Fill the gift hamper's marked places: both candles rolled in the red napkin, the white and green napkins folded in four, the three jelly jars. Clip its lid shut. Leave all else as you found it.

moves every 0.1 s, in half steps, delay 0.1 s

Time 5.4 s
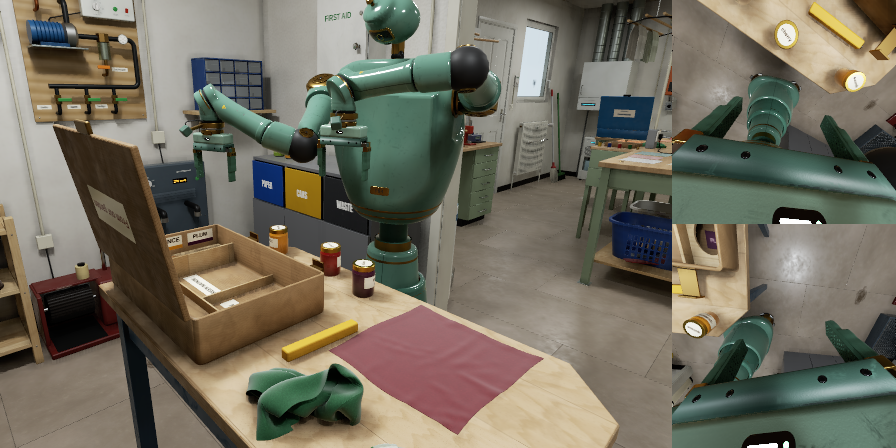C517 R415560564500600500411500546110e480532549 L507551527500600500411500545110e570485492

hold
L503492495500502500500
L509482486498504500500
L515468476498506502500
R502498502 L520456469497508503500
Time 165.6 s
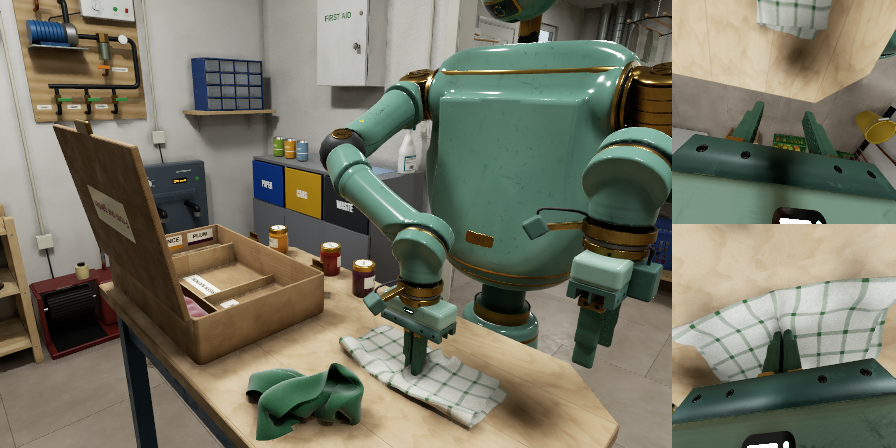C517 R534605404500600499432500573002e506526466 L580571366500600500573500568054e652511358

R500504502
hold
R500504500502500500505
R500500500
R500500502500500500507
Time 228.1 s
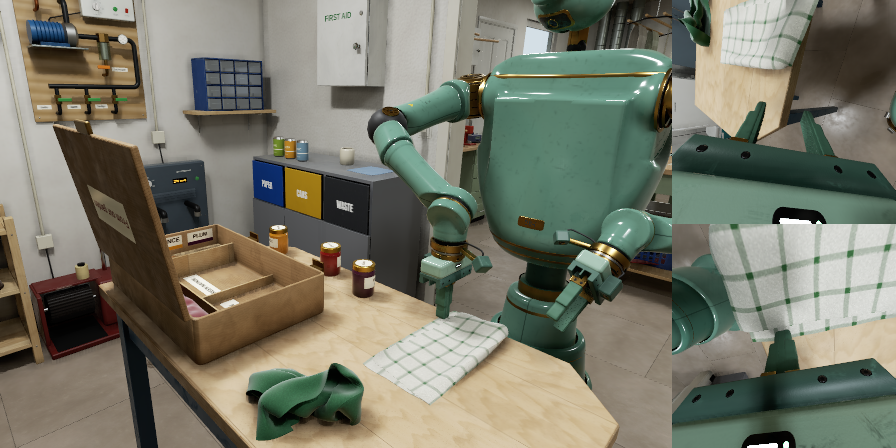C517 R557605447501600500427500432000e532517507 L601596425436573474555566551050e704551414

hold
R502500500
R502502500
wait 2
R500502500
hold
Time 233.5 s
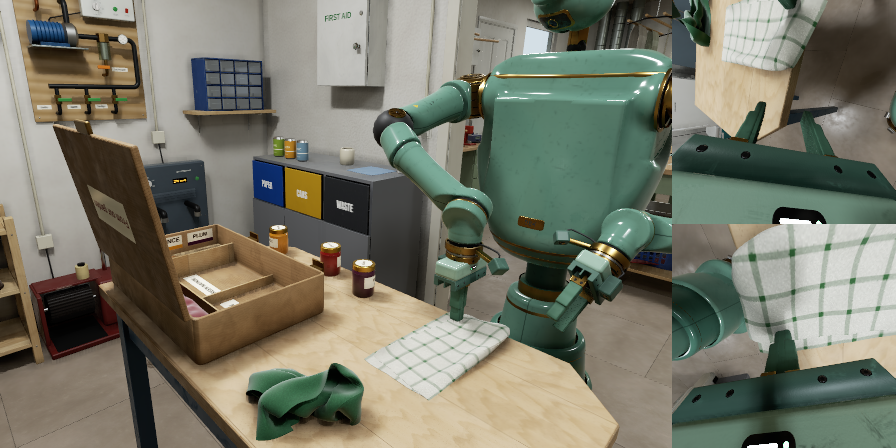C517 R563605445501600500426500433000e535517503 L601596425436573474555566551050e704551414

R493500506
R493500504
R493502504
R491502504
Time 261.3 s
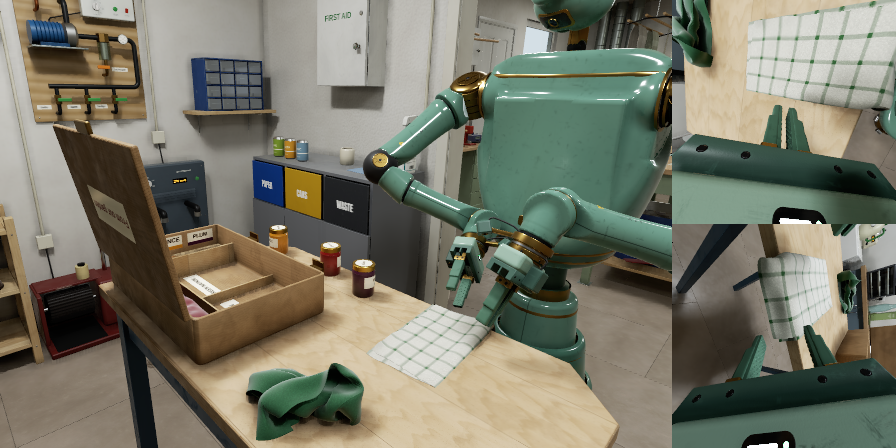C517 R568604465457554427459417463054e532544533 L563591416452586483565548559007e663556411

L416524482509498486500
L418524481508498488500
L431528483506498490500
R500500500 L447532483505500493500
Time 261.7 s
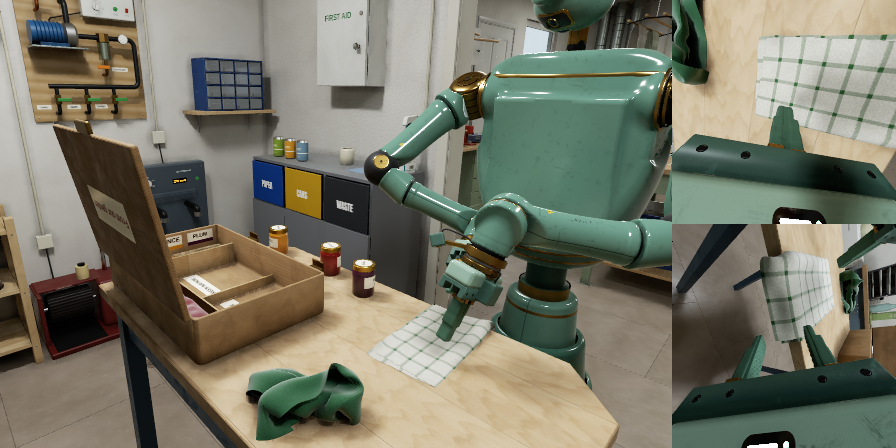C517 R567605464457554428459417463054e532544533 L546596412461591489568537563000e642551415

L468536487
L485534489500500500500
L497524495
hold
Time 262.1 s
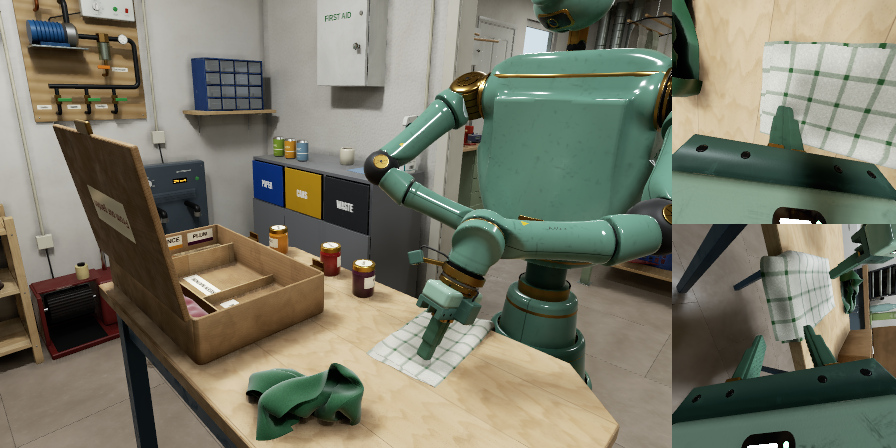C517 R567605464457554428459417463054e532544533 L540603409464593491569534564000e632547420

hold
hold
L500502500
L500502500
L500502500
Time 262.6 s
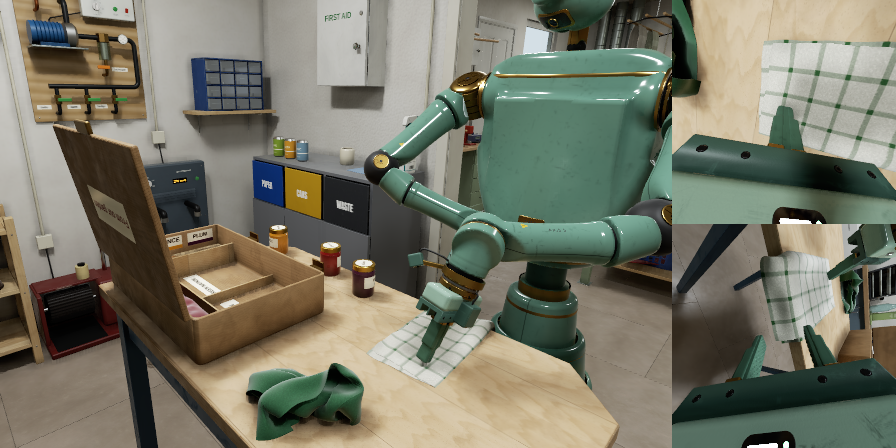C517 R567605464457554428459417463054e532544533 L540604409463592490569534563000e632548420

L500502500
hold
hold
L502500500
hold
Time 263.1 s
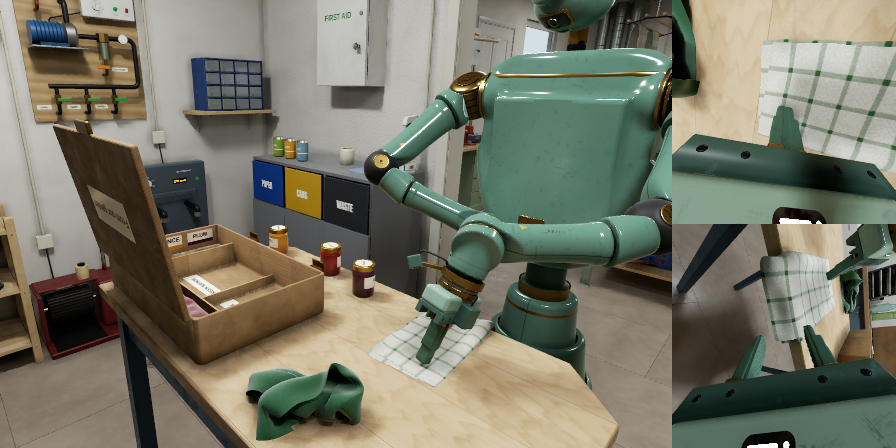C517 R567605464457554428459417463054e532544533 L539605409463592490569534563000e632548420

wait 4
L500502500
hold
hold
hold
L498500500
L496500501500502500500
L492500500
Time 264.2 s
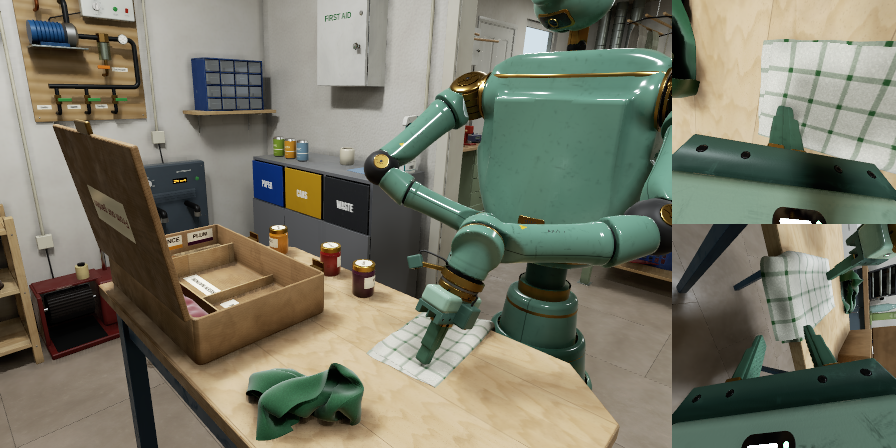C517 R567605464457554428459417463054e532544533 L539605409463592490569534563000e632548420

L491500498500504500500
L491500498
L492498500500504500500
L492498502
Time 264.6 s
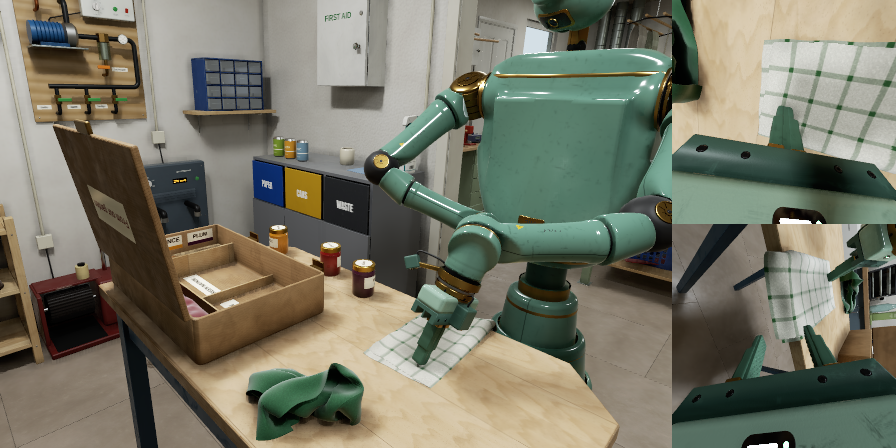C517 R567605464457554428459417463054e532544533 L538605409463593491571534562000e630546421

L492498500500504500500
L492498500
L492500500500504500500
L492500500
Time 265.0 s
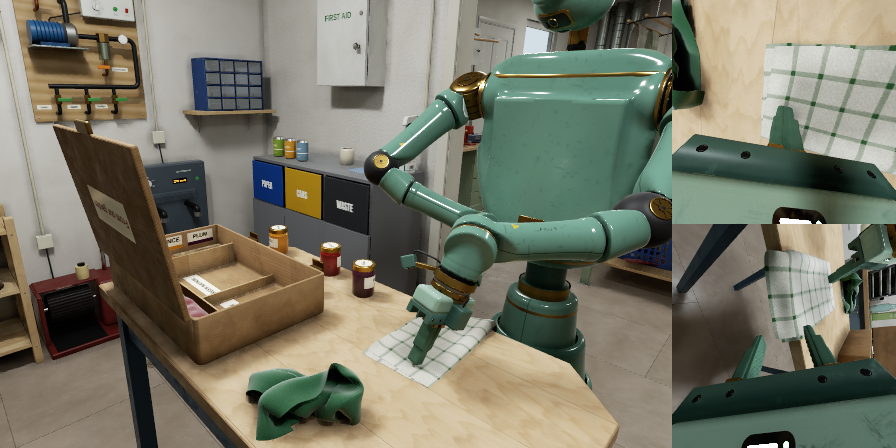C517 R567605464457554428459417463054e532544533 L536605409463593492573534560000e627545422

L489500498500504500500
L489500498
L492500500500502500500
L494500499500502502500
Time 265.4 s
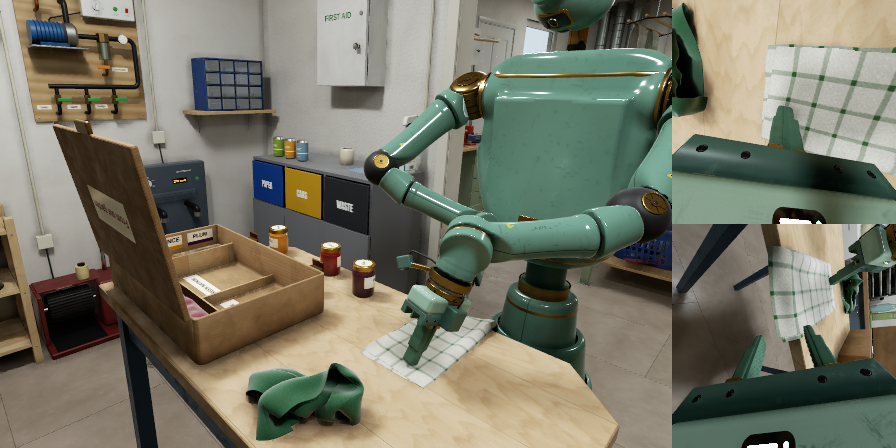C517 R567605464457554428459417463054e532544533 L534605408463593493574534558000e625543423

hold
hold
hold
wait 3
R496506491500500500510 L505484503
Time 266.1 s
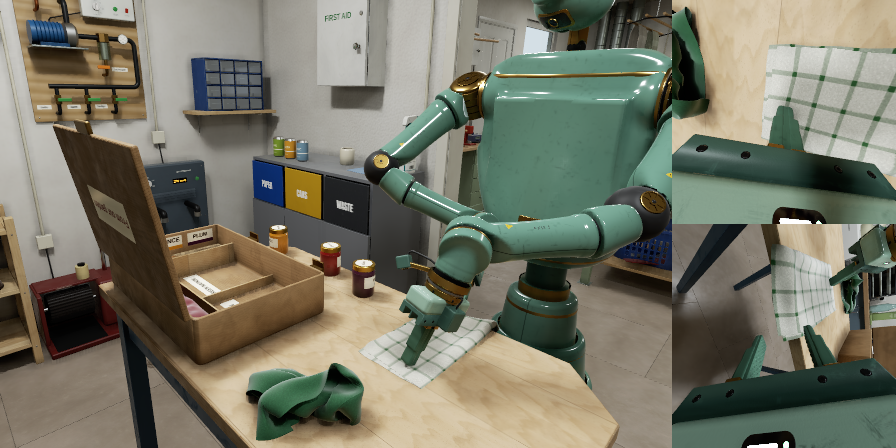C517 R567605464457554428459417463054e532544533 L533605408462592494574534558000e625543423

R489514480500498500512 L512466508498500500514
R478516468 L526458517497500505507
R469512462e492478473 L546464524494498508500
R465506465e490476476 L567474534490496512504
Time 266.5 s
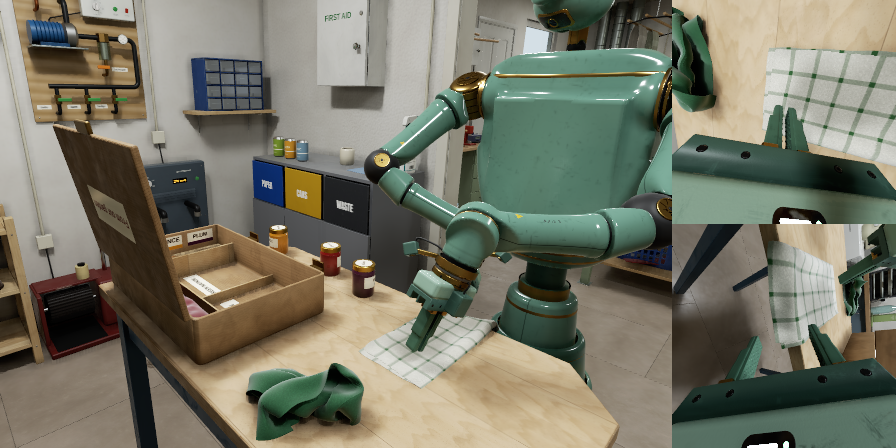C517 R564608459458554427459417462066e532543530 L537598411460591492573537557004e629545420

R471500470e492478481 L583480543489494517512
R481494480 L588482546489494517500
R490490490500500498496 L588482546489496517507
R498486500 L588484546489496517500
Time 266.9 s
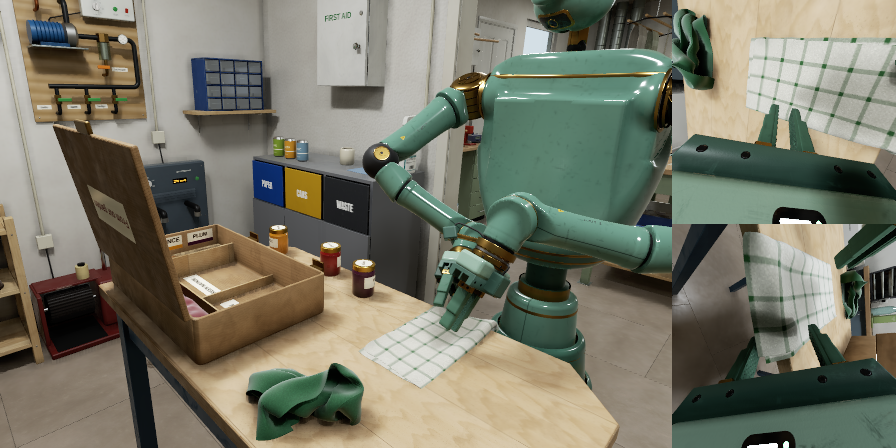C517 R559608454458554427459417462066e531539526 L554594419451585483566550556023e649555415

R505486505500500500493 L589488548487496517511
R510486508 L585498549486498520500
R508488510500500500488 L583508551486500522511
R508488508 L582514553484502522500
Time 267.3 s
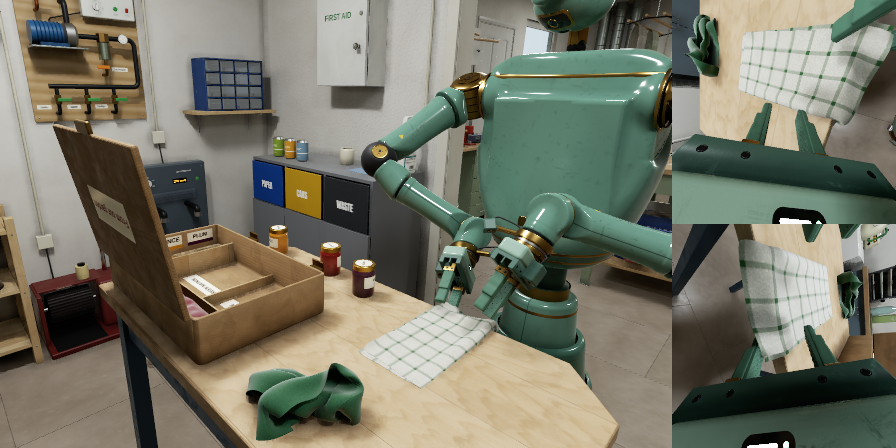C517 R560605455458554427459417462043e530538527 L571592429440576474557563552045e668561417

R508490506500500500486 L579516552484502522507
R506494507 L563526545486502520500
R505498505500500500487 L547536537487502517500
R505498503 L527540527489502513500
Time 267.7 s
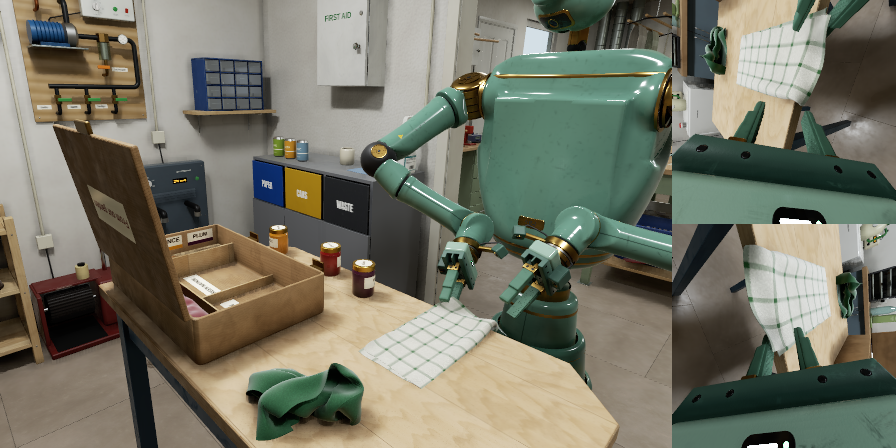C517 R561603456458554427458417462016e530538528 L586596439430563467548576544052e687564422

L514538517492502508500
L504524509495500505500
L503510505498500502505
L500500502
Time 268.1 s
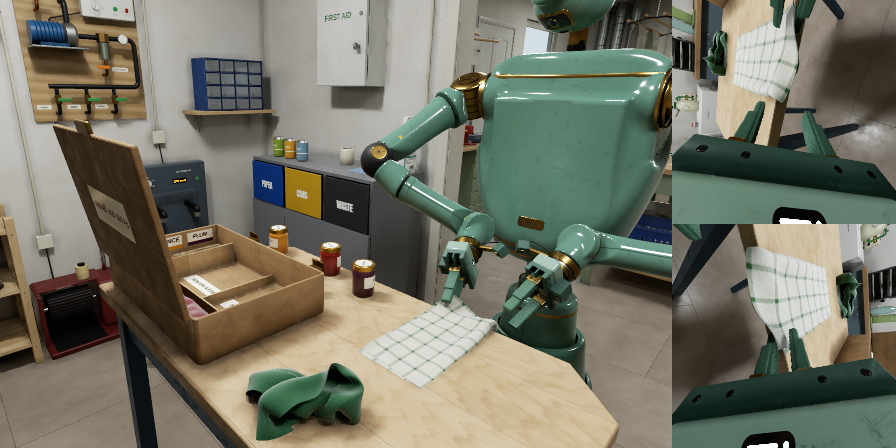C517 R562603456458554427458417462016e530539528 L588603442426557465543581540052e692565426

R500500500500500500492
L500498500500500500497
hold
L500500500
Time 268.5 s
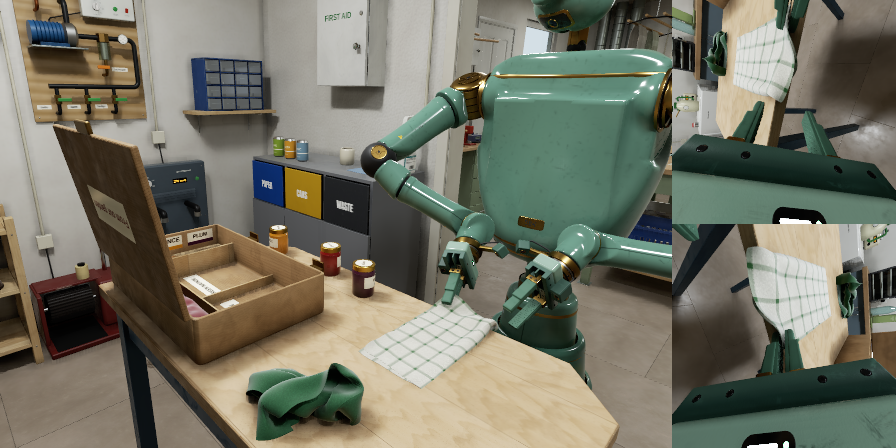C517 R561603456458554427458417462005e530539528 L589603442426557465544581540054e692565426

R500498502500500500495
hold
hold
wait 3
L485512499498500502506e484504500
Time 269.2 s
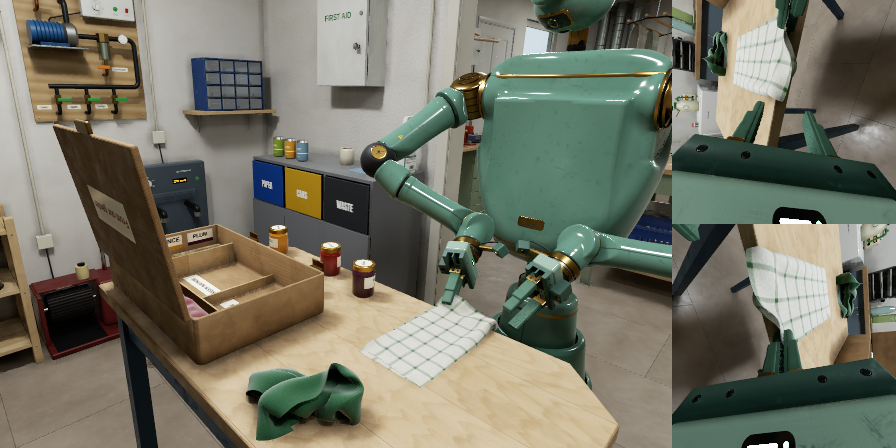C517 R561603457458554427458417462002e530539529 L588603442426557465544581540054e692565426

L469524499497498505510e472508504
L457524489
R500500500 L452516480
L456510477
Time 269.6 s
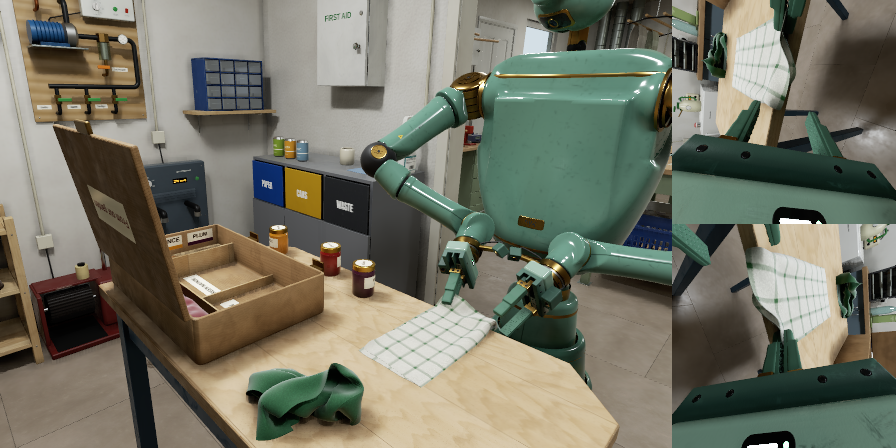C517 R561603457458554427458417462002e530538529 L583606441425555463541582539064e687566426

L464504477
L476498485
L488494492500500502496
L498490500
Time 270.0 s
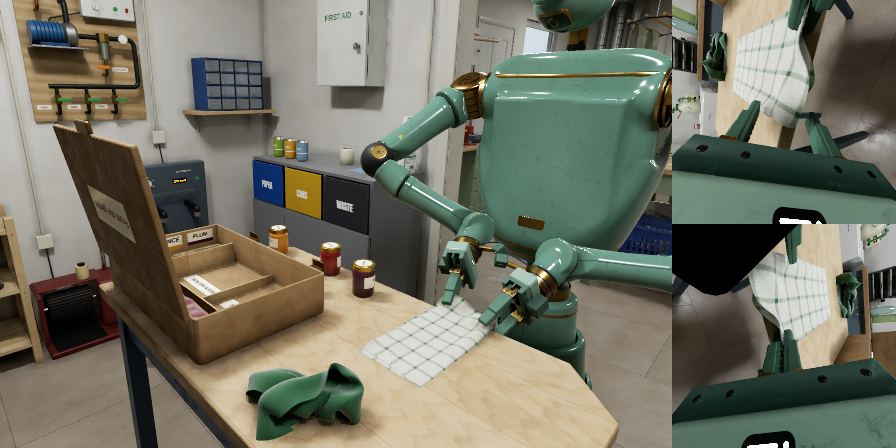C517 R561603457458554427458417462002e530539529 L575608436425555463541582539063e681567425

L505488503500500500492
L507488505
L508488506500500500490
L508490508
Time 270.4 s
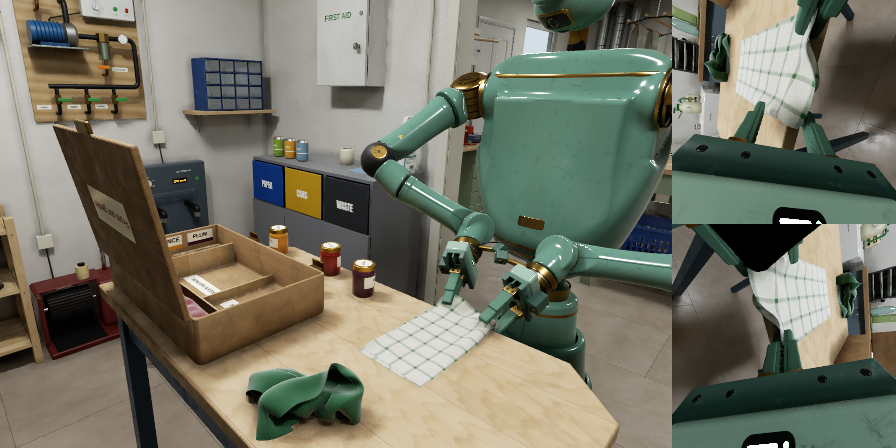C517 R561603457458554427458417462002e530539529 L575606437425555463541582539052e681566425

L508492506500500500486
L505494505
L503496503
hold
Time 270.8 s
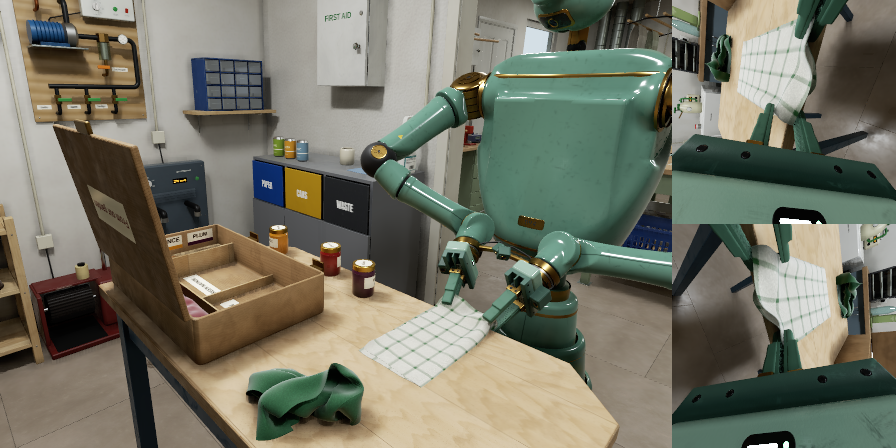C517 R561603457458554427458417462002e530539529 L577604438425555464541582539028e682567425

L502500502
L502500502500500500488
hold
hold
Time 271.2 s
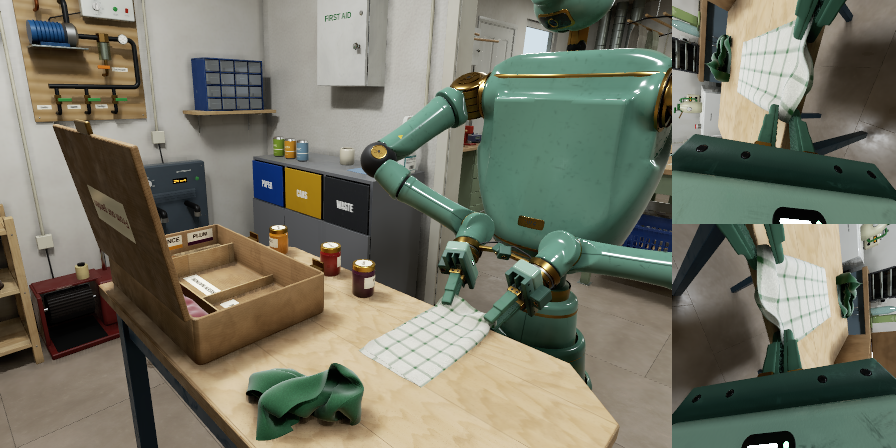C517 R561603457458554427458417462002e530539529 L577604438425555464541582539016e683567426

hold
L500498500500500500492
hold
hold
L500500502498500500493
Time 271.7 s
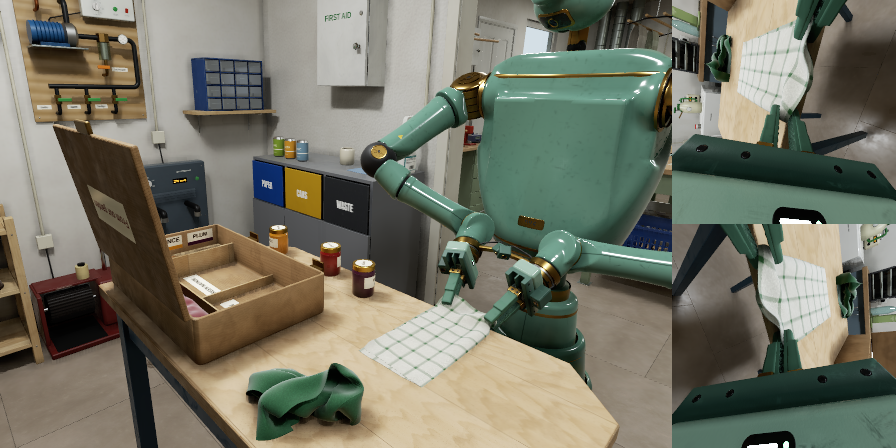C517 R561603457458554427458417462002e530539529 L577604438425555464541582539013e683567426

L500500502498500500493
L500500502500500500500
L502500500
hold
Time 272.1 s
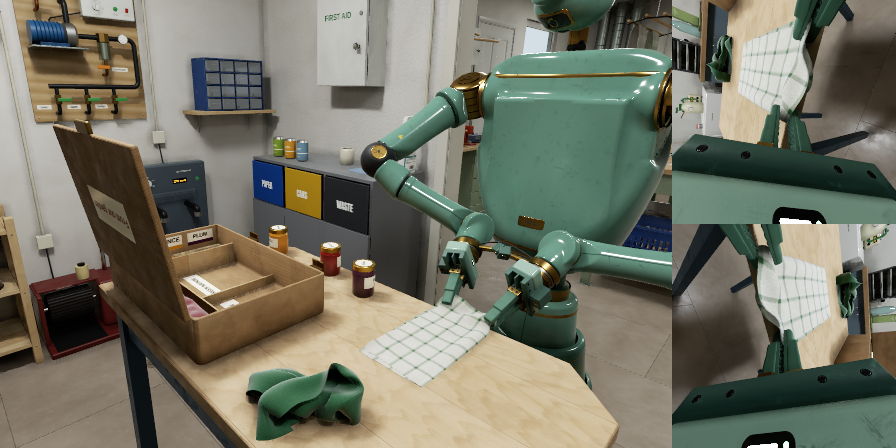C517 R561603457458554427458417462002e530539529 L577604439425555463541583539012e683567426

hold
hold
R500494500 L500494500502500498500
R498488498502500498500 L498488498503500497500
R495482497505502495500 L497480497503500495500
